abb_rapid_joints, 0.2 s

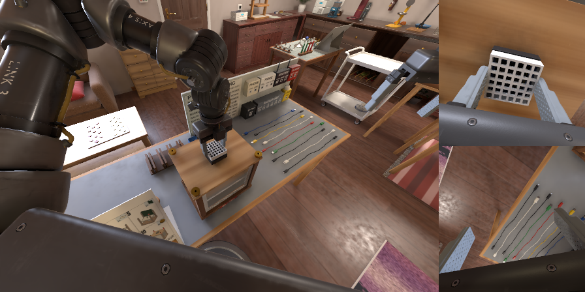R joints 142 33 -132 89 -84 42 132, 521 -361 1232, 0 0 -100, 0 100 0, 110. L joints 120 15 -111 118 -64 20 58, 437 99 1060, -2 -1 -100, 71 -71 0, 62. Torso joints 762. Base. Head 12 50. Camera 126 16 1453, 63 13 -77, 21 -98 0
T_ROB_R: MoveAbsJ [142.3,33.0,-132.0,88.9,-84.2,41.7,131.8], vmax, fine, tool0;
T_ROB_R: g_MoveTo 110.0;
T_ROB_L: MoveAbsJ [119.6,14.8,-110.6,118.1,-64.5,20.1,57.6], vmax, fine, tool0;
T_ROB_L: g_MoveTo 62.1;
Set_torso [761.8];
Set_base [0.0,0.0,0.0];
Set_head [11.9,50.1];

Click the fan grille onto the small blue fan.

T_ROB_R: MoveAbsJ [142.3,33.0,-132.0,88.8,-84.2,41.8,131.7], vmax, fine, tool0;
T_ROB_L: MoveAbsJ [119.0,14.7,-110.9,117.9,-64.4,19.6,57.5], vmax, fine, tool0;
T_ROB_L: g_MoveTo 50.7;
